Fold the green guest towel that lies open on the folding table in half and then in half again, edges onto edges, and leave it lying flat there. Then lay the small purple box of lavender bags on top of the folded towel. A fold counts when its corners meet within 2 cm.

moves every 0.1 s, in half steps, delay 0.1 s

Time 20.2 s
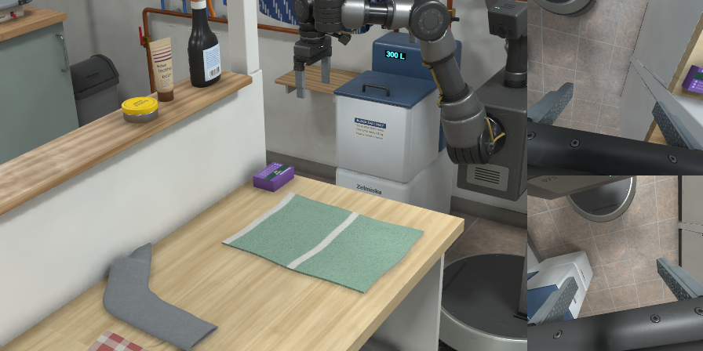C526 R604667812500600500444500417110e658631849 L522676739500600500444500417110e589629730

hold
L499502490500492500500
L497506474499482498500
L495512460499472496500
L493514452501464496497
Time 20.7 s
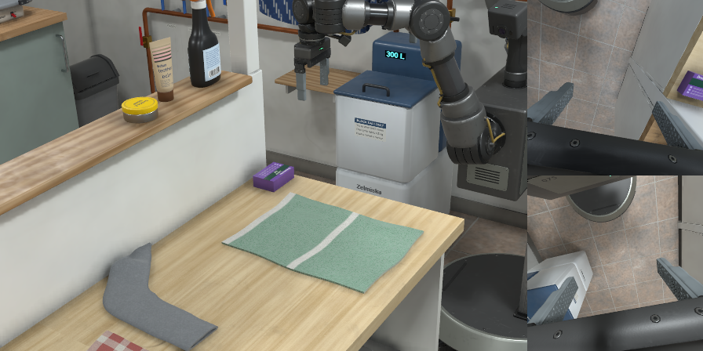C526 R604667812500600500444500417110e658631849 L521678734501600500454501411110e589629729

L494516448501462496500
L494516448499462496500
L494514448499462496500
L495514450499462496500
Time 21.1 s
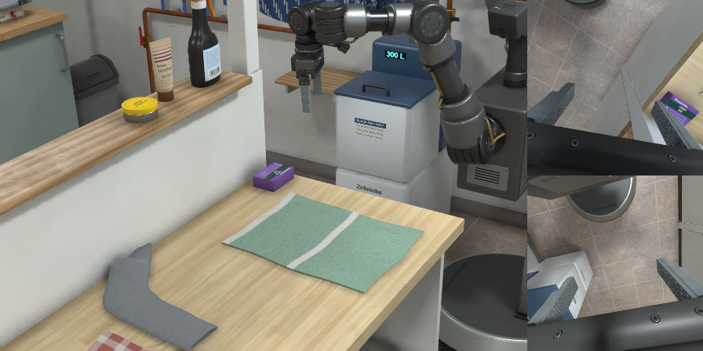C526 R604667812500600500444500417110e658631849 L520681723504600501479502402107e587630725

L494514448499460498500
L495512452499462498497
L496508455498462501500
L498506455498462501497
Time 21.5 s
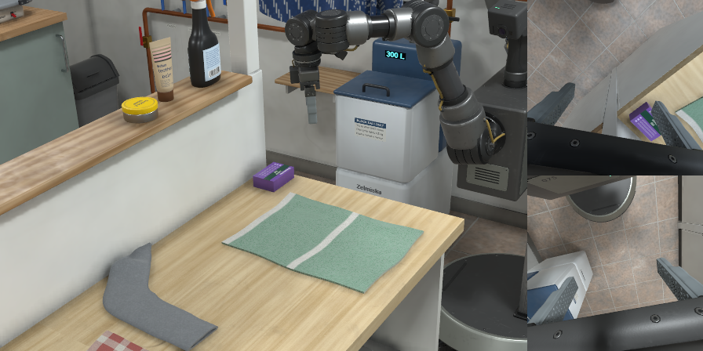C526 R604667812500600500444500417110e658631849 L519683714505600503504502400104e586631722

L501504456498462501500
L499504459499462502500
L499504459497462503500
L499502459497460503500
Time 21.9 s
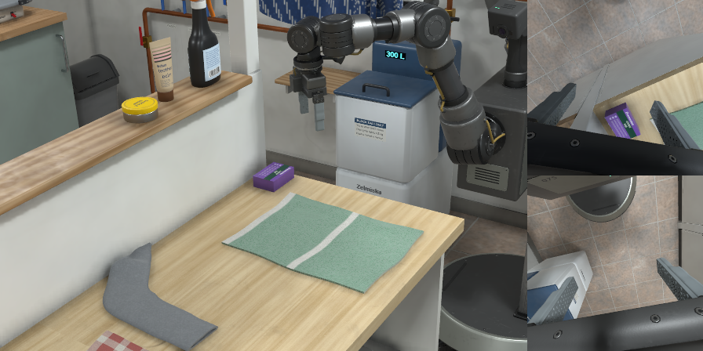C526 R604667812500600500444500417110e658631849 L519685704503600503535501406104e587631720

L500502461496462501497
L499504459497462503500
L499504459497462503500
L501502458499462502500
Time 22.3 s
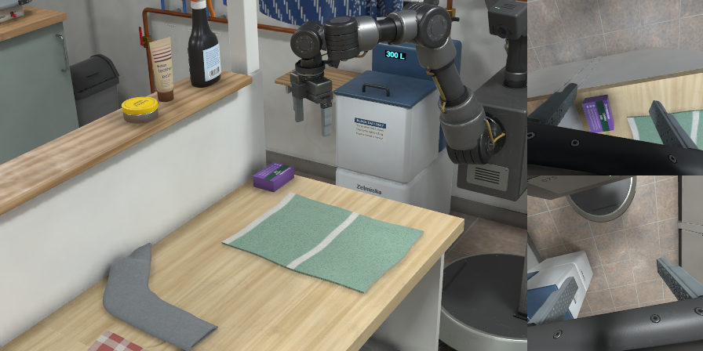C526 R604667812500600500444500417110e658631849 L519685696501600501557500418101e587631720

L499502459499462502500
L497502459497460503500
L494500462497462505500
L490498463500462506497
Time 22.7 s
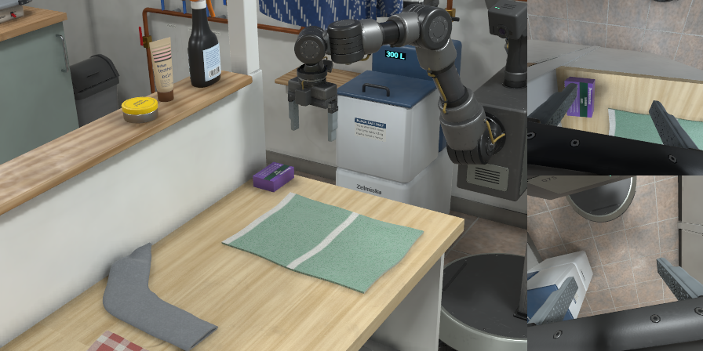C526 R604667811500600500444500417110e658631849 L518686688499600500577501437101e587631717

L488498464500462508497
L486498464498464509500
L484496465498464509500
L484494465499462511500
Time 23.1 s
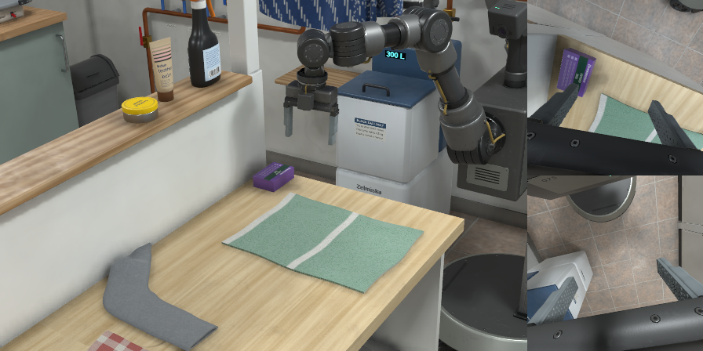C526 R604667812500600500444500417110e658631849 L515685679493600499593506463098e586632714

L484496465501462510500
L486496464501462510500
L485496467498464509500
L484496465498464509500
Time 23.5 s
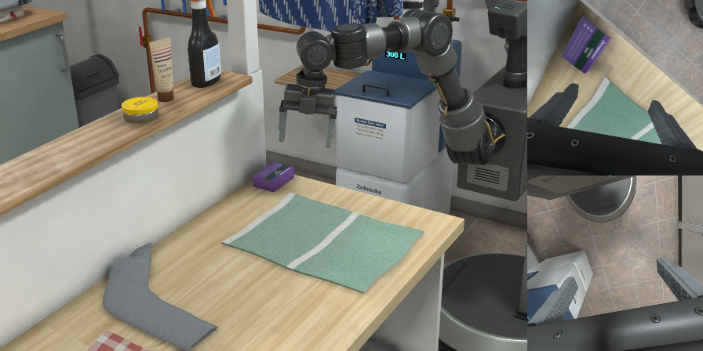C526 R604667811500600500444500417110e658631849 L512684672487599496599513490098e586633711

L484494465499464511500
L486496464501462510497
L485494467501462510500
L481494468503462510496
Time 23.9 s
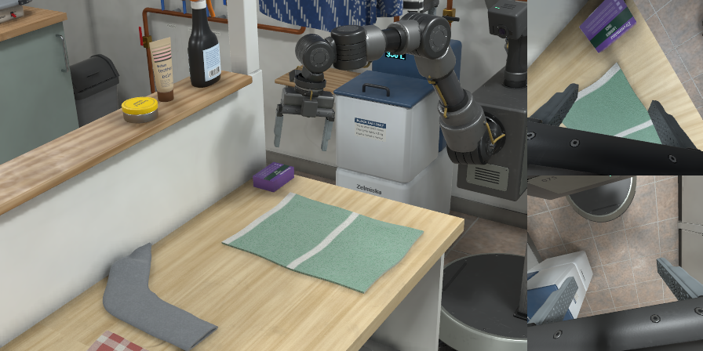C526 R604667812500600500444500417110e658631849 L509683665482598493597519516098e585634709

L479494470503464512500
L478494471506464513500
L478492471506464513500
L478492471506464513500
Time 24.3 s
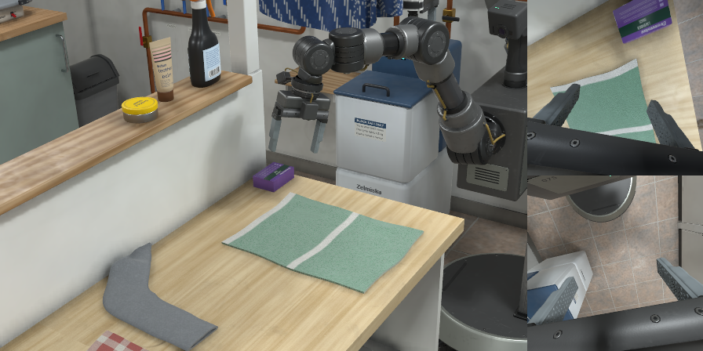C526 R604667812500600500444500417110e658631849 L505682658476597491587526542094e583637705

L478494471506464513500
L478494473506464513497
L478492471506464513500
L478492471505464511500
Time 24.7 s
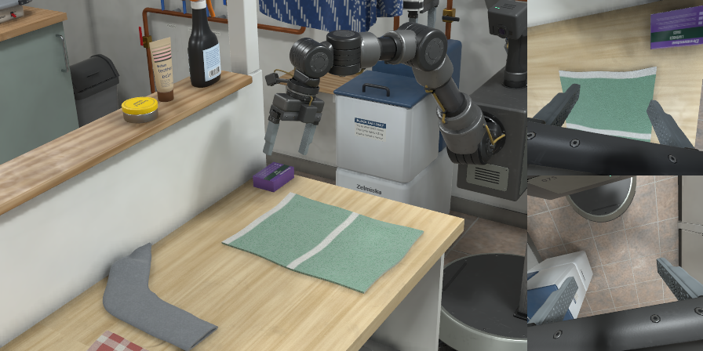C526 R604667812500600500444500417110e658631849 L500681652470595488570531564091e581639701

L478494473505466511500
L481496476505470511500
L488496485504480507500
L496496493
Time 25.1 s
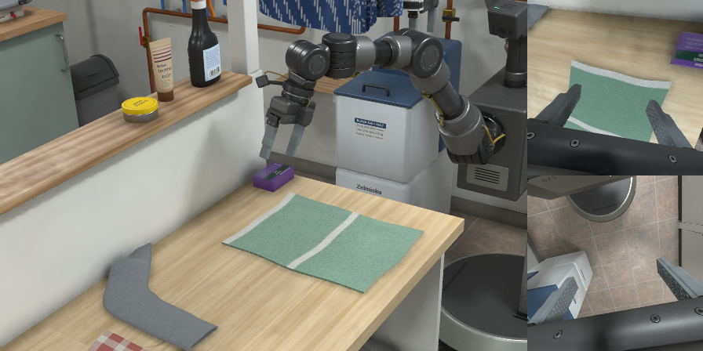C526 R604667812500600500444500417110e658631849 L496680647467593485554532578091e578642699

L499498498
L500500500498500501500
hold
hold
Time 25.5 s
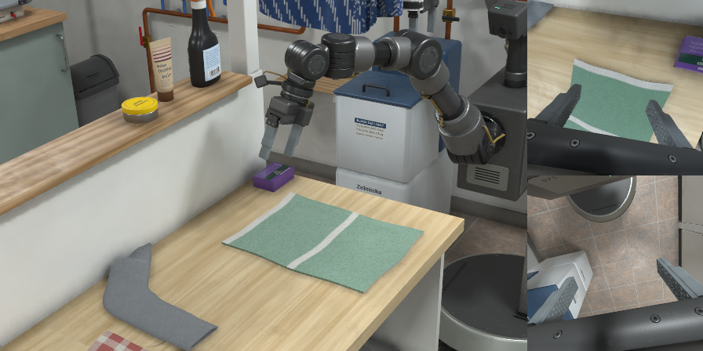C526 R604667812500600500444500417110e658631849 L496680647467593484553533578091e578642699

L492518494511500501495
L480538489519498503487e480544441
L477546483521498502500e465574416
L481546491520500499500e455604404
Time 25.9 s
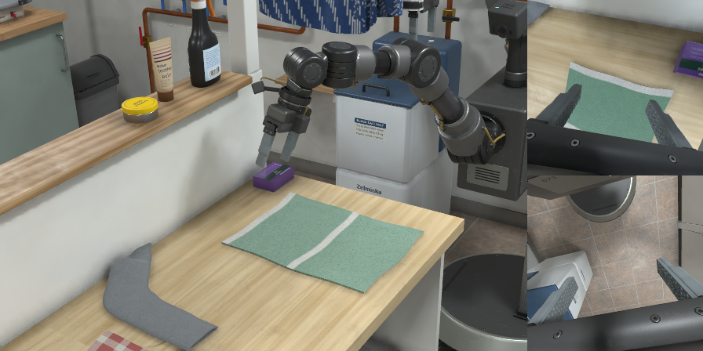C526 R604667812500600500444500417110e658631849 L494684646465593491552527581083e577645694

L489542489518500499500e456616408
L488540485517498502492e468594434
L481550482523498502500e475576455
L472562483530498502496e472576466
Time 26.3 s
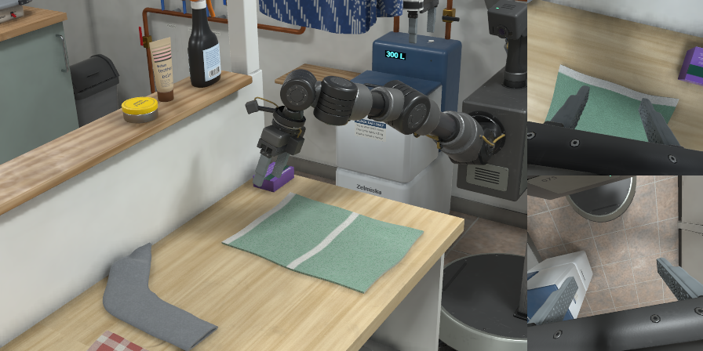C526 R604667812500600500444500417110e658631849 L490694642465593506551514585070e567669675

L472560483530498502500
L477548485523498502500
L490526492513500501500
L497508497504500501500
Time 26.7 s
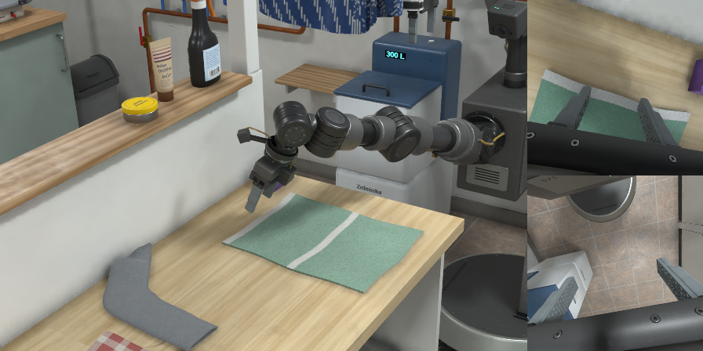C526 R603667811500600500444500417110e658631849 L485705639464591521550500587066e562681672

hold
hold
hold
L501512502
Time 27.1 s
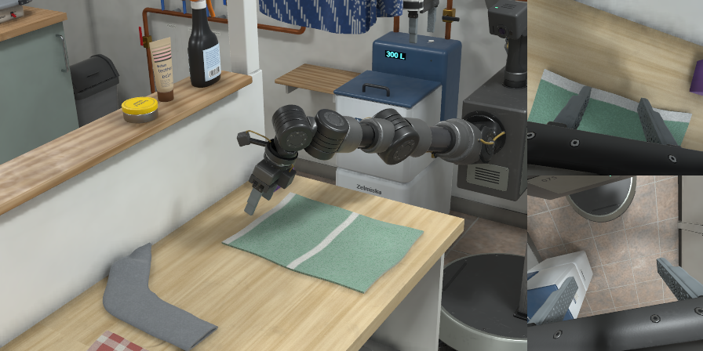C526 R604667812500600500444500417110e658631849 L485705639463591521550500587066e562681672

L503522503
L504528501498500501500
L502524501
L502514501
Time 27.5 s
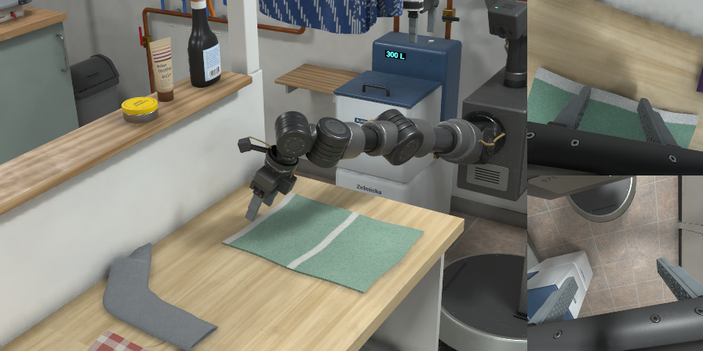C526 R604667811500600500444500417110e658631849 L486710639463591520550501587066e565681669

hold
hold
hold
L500502500
L501506502502500499500
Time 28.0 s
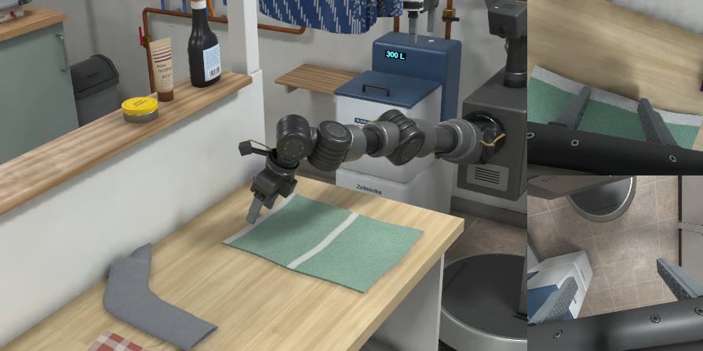C526 R604667812500600500444500417110e658631849 L486711639463591520550501587066e565681669

L501510502
L500512500
L500512500
L500510500
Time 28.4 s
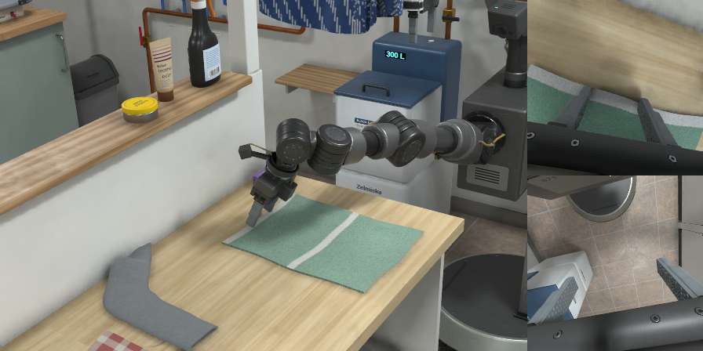C526 R604667812500600500444500417110e658631849 L486713639463591521550500587066e565681669

L502510499
L500500500
hold
hold
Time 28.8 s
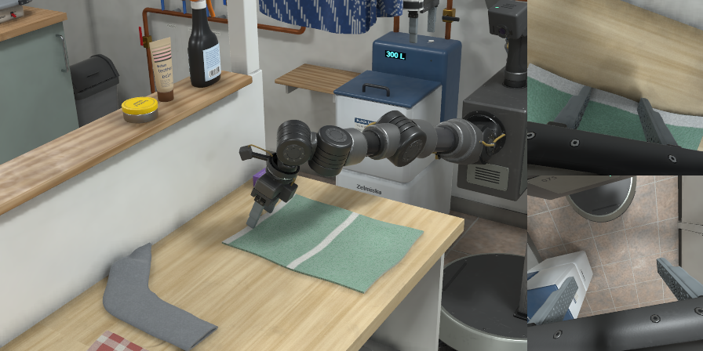C526 R604667812500600500444500417110e658631849 L486713639463591521550500587066e565681669

hold
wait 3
L502504499
L502508499
hold
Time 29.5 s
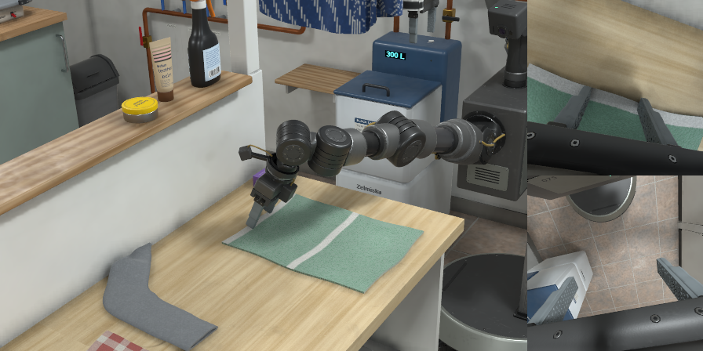C526 R604667812500600500444500417110e658631849 L486713639463591521550500587066e565681669

L500506500500500500490
hold
L500508500
hold
